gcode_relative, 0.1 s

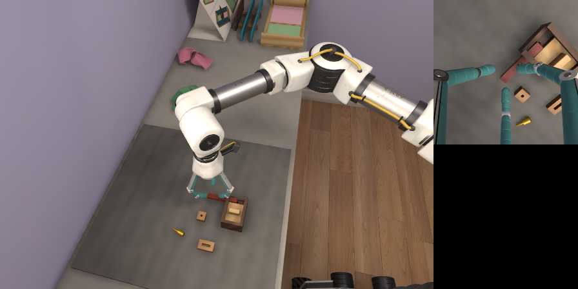R 629 -230 67, -3 -3 -100, -8 100 -3, 40, tips 0 -26 200, 23 13 200, -23 13 199. Camera 548 173 846, 9 -59 -80, -99 -10 -3

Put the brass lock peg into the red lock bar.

G91 G1 X0.8 Y-3.2 Z-0.2 A0.3 B-0.1 C2.9 S48.0
